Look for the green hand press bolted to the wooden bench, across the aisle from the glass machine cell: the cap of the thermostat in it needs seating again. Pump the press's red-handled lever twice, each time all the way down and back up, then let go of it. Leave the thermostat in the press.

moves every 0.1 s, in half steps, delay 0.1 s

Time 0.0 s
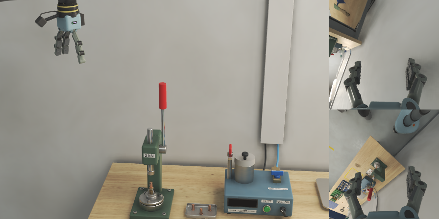C522 R422620667501600500438501578104e353565627 L295729778577554534448521583104e195693702

hold
R502502498500498498500
R507504495499492492500
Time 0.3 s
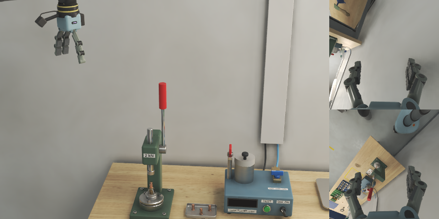C522 R422620667501600500438501578104e353565627 L295729778577554534448521583104e195693702

R517512490498482484500
R527520487496472476500
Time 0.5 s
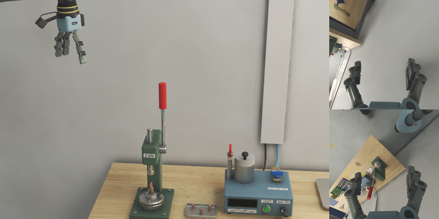C522 R423620666503600500436502577104e353566626 L295729778577554534448521583104e195693702

R538528486495456465500
R544530486494442455500
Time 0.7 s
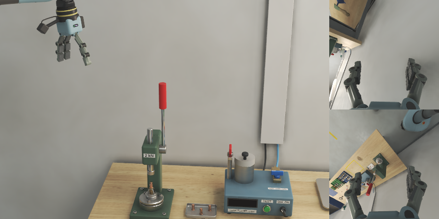C522 R427623665514599499427511568104e352567623 L295729778577554534448521583104e195693702

R543532492491432453500
R540532498489428453500
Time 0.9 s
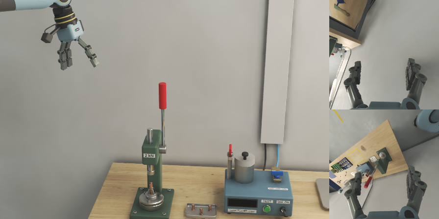C522 R430626664526597500419521555104e351570616 L295729778577554534448521583104e195693702

R538534504484426454500
R535534507482428456500
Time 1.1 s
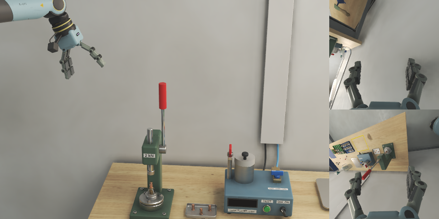C522 R435630663544590506412541526104e351576608 L295729778577554534448521583104e195693702

R537536512480432456500
R540534518478438456500
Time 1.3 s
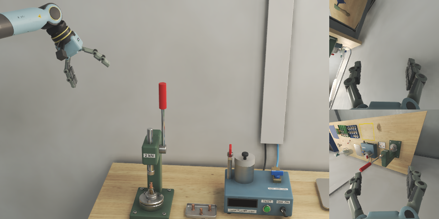C522 R438632663552585511414551507104e354587599 L295729778577554534449521583104e195693702

R540532522476450455500
R540526522476462459500
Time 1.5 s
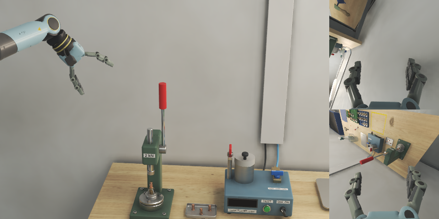C522 R443637665563575519428566479104e357602593 L295729778577554534449521583104e195693702

R538522522477470464500e540650504
R538518522477478466500e549684531
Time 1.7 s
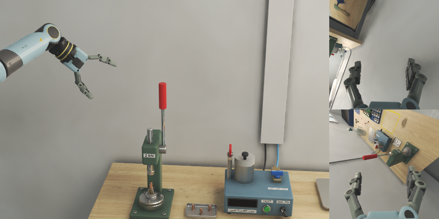C522 R447639667571568521441573465104e361616592 L295729778577554534448521583104e195693702

R540518526479484468500e546674549
R543520528477490468500e536644562
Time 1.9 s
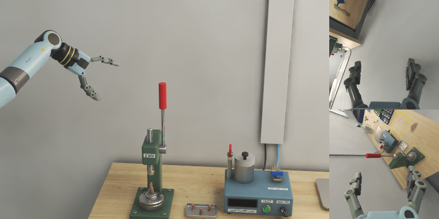C522 R451641670576560523453576455104e366633594 L295729778577554534448521583104e195693702

R545522531473496467500
R543524532471500469500
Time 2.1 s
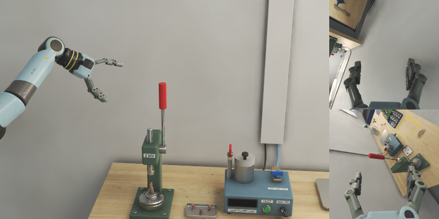C522 R456643672582553521464576447104e370648600 L295729778577554534448521583104e195693702

R543526532468506473500
R541528530466510477500
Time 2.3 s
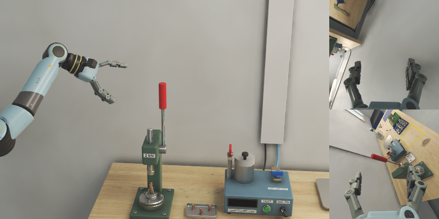C522 R460645676587546516472574438104e373662610 L295729778577554534448521583104e195693702

R537530532462514482500
R533532529455516486500
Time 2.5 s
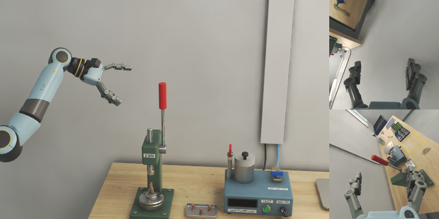C522 R464648679591541507475568431104e374673623 L295729778577554534448521583104e195693702

R529532531449514487500
R529530531443514488500
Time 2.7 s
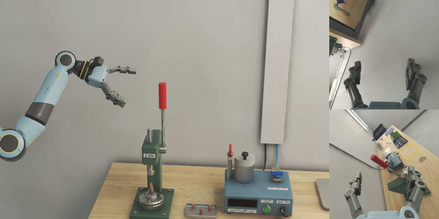C522 R468651682593537496474556422104e374681638 L295729778577554534448521583104e195693701

R527528531437512490500
R523522532435510492500
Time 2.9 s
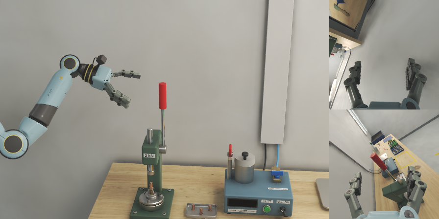C522 R470653684594533488473545415104e372687651 L295729778577554534448521583104e195693702

R515516532438506494500
R509510527452504495500
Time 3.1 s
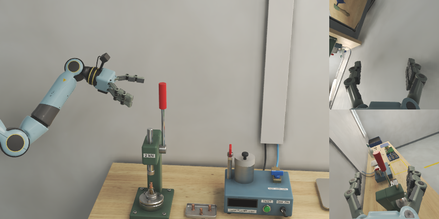C522 R473656688594525476471520406104e370689661 L295729778577554534448521583104e195693702

R504508518468502497500
R503504510482502498500
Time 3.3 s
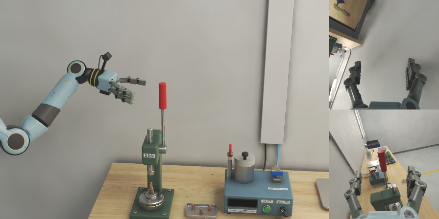C522 R474657691594519472470505405104e368691668 L295729778577554534448521583104e195693702

R502502504492500499500
hold
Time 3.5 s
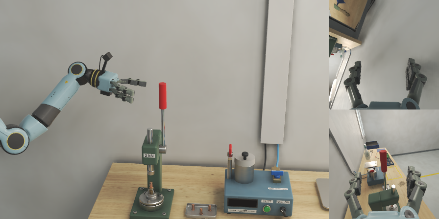C522 R474657692594518470470501405104e367691670 L295729778577554534448521583104e195693702

hold
hold
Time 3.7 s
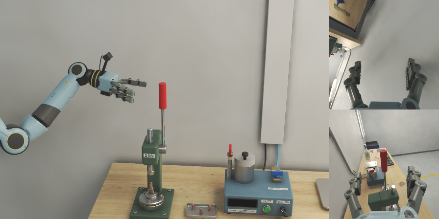C522 R474657692594517471470500405104e367691670 L295729778577554534448521583104e195693702

R517502494500500500482
R537506488500500500463
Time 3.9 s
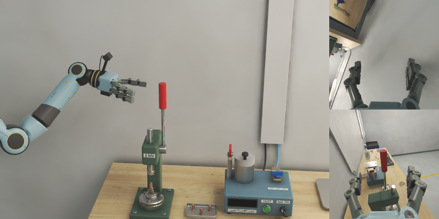C522 R474657692594517471470500405104e367691670 L295729778577554534448521583104e195693702

R562510480
R575512477500498500460
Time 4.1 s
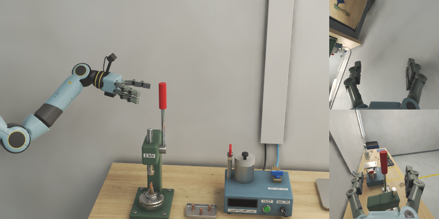C522 R479658691594517470470500405091e368690669 L295729778577554534448521583104e195693702

R577512477500498500470
R568512481500498500473
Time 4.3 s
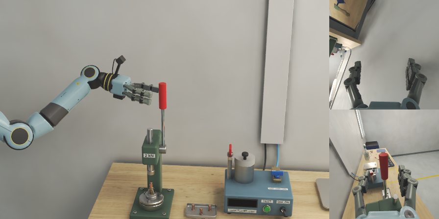C522 R487659688594517471470499404064e372686669 L295729778577554534448521583104e195693702

R550508487
R533504491500498500460
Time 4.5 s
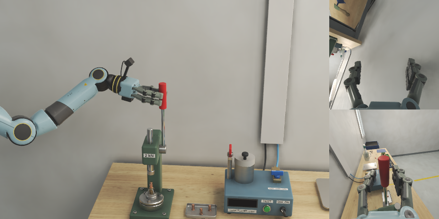C522 R493660687594517471471499404044e375682669 L295729778577554534448521583104e195693702

R519500494502498500460
R511500495502500500462
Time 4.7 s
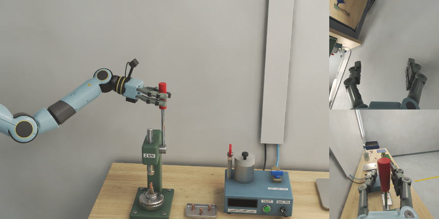C522 R497661685594518471471499404033e376680669 L295729778577554534448521583104e195693702

R504500498500500500500
hold
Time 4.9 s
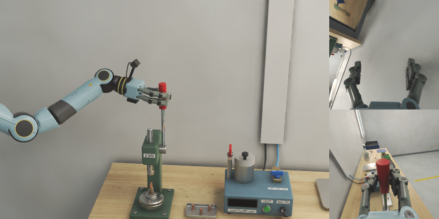C522 R498661685594518471471500404019e377679668 L295729778577554534448521583104e195693702

R502500502
hold
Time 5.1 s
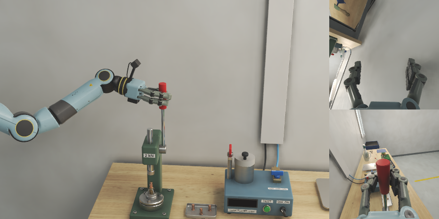C522 R498661684594518471471499404015e377679669 L295729778577554534448521583104e195693702

hold
hold
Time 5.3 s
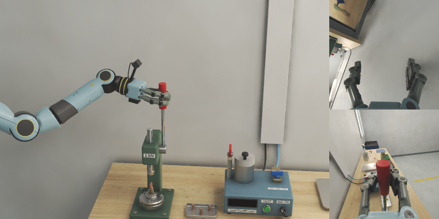C522 R499661684594518471470498404013e377678669 L295729778577554534448521583104e195693702

hold
hold
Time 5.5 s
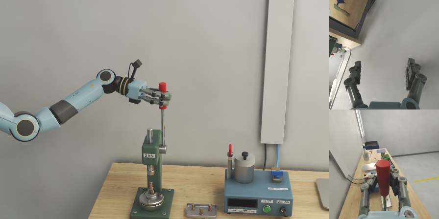C522 R499661684594517471471498404012e377678669 L296729778577554534448521583104e195693702

R493498493510500499500
R492500477520500498500
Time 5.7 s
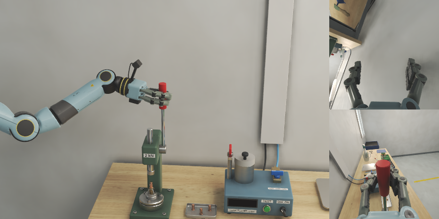C522 R499661684594517471471498404011e377678669 L296729778577554534448521583104e195693702

R489504449535500495500
R483512426549500495500
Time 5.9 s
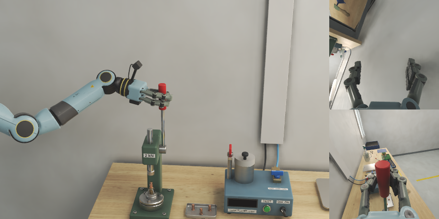C522 R500662681594518473471506404007e378679666 L295729779577554534448521583104e195693702

R477526405559500494500
R476540395567500492500
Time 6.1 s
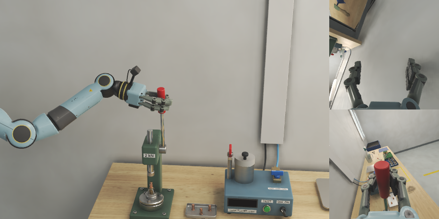C522 R499663673595521477472524407006e377680658 L296729779577554534448521583104e195693702

R476558393571500493500
R476572399573500493500
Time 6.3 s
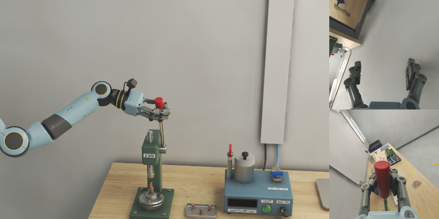C522 R498666664595522481473541413005e376681644 L295729778577554534448521583104e195693702

R476584411571502493500
R479590424569502495500
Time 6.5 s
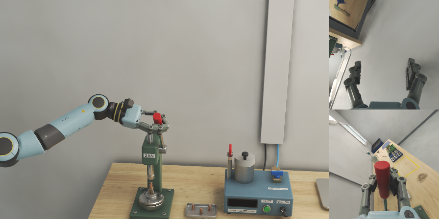C522 R497673654596524487475562426004e372681629 L295729778577554534449521583104e195693702

R480590440563500494500
R481588452559500496500
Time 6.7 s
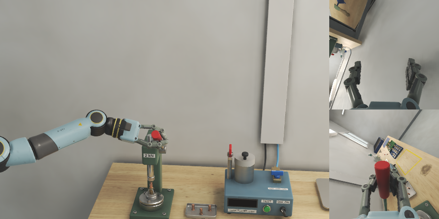C522 R496684644597523494477582448004e368680619 L295729778577554534448521583104e195693702

R483586464553500495500
R485578472547500496500
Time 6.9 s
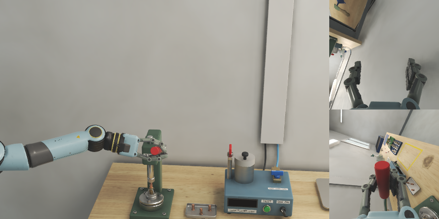C522 R495693640598522498479592466003e365680615 L295729778577554534448521583104e195693702

R486560483536500498500
R485546489524500500500
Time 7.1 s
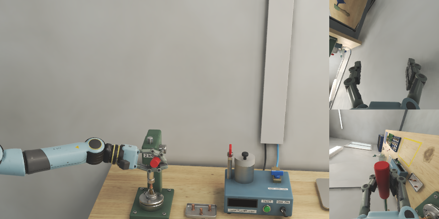C522 R495698639598520501481595477003e363682615 L295729778577554534448521583104e195693702

R483546486518502502500
R483548486518500502500
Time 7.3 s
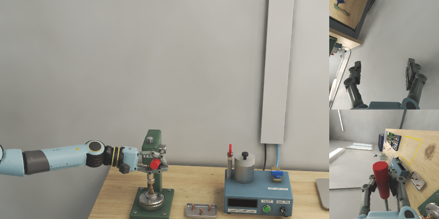C522 R495700639598518503482597483003e363682615 L295729779577554534448522583104e195693702

hold
hold
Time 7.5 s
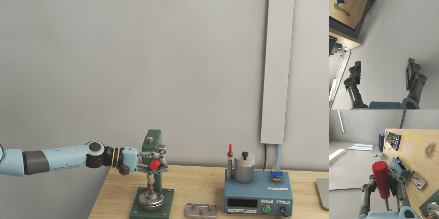C522 R495700639598518503483597485003e363682615 L295729779577554534448522583104e195693702

hold
R483528488502500504500
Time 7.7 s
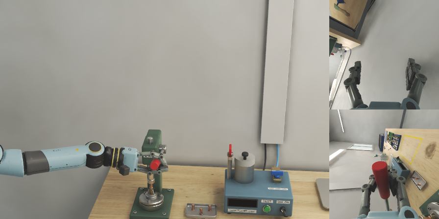C522 R495700639598518503483597485003e363682615 L295729779577554534448522583104e195693702

R485508492489500505500
R486476503471500507500
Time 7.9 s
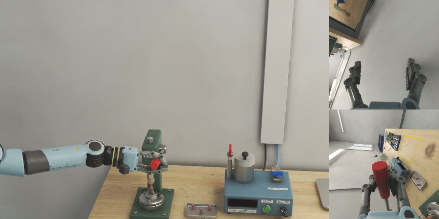C522 R495699639598519502482597484003e363682615 L295729779577554534448522583104e195693702

R487442515453500507500
R489410535439498508500
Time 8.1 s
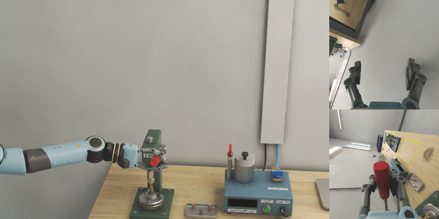C522 R496696639598522499479594473002e363681614 L296729778577554534448521583104e195693702

R491394553431498507500
R493394572429498507500
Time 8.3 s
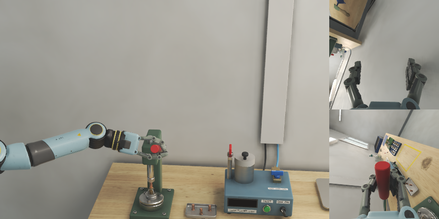C522 R496687643597524494476585452001e365680615 L296729778577554534448521583104e195693702

R494402586429498507500
R496414600429498507500
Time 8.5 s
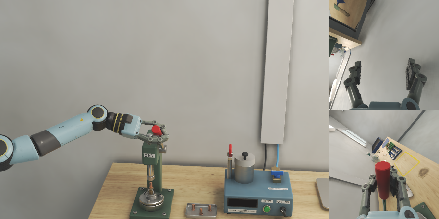C522 R497677650596525488474569432001e369680622 L296729778577554534448521583104e195693702

R498426608431500507500
R497444612435500508500
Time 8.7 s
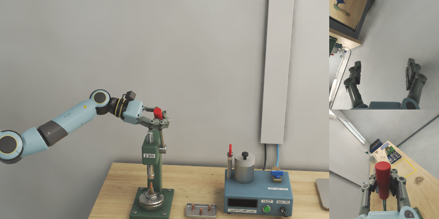C522 R498669659596524482473548417001e373681635 L295729778577554534448521583104e195693702

R498460608441500506500
R495474594451498505500
